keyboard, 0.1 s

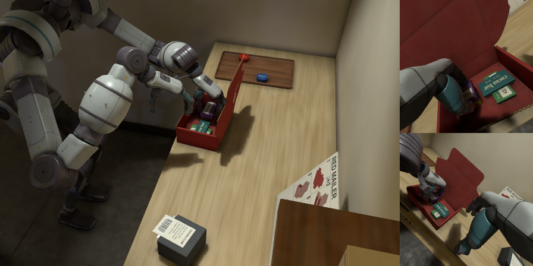R -89 949 1174, 0 100 0, 100 0 3, 101, tips 22 -2 154, 30 118 155, 6 119 155. L 60 1113 1366, -1 100 0, -95 -1 32, 49, tips 22 -21 153, 30 -91 154, 6 -91 155. Base. Camera 1979, 1 67 74, 100 -2 0

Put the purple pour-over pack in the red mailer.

L> f4 x15
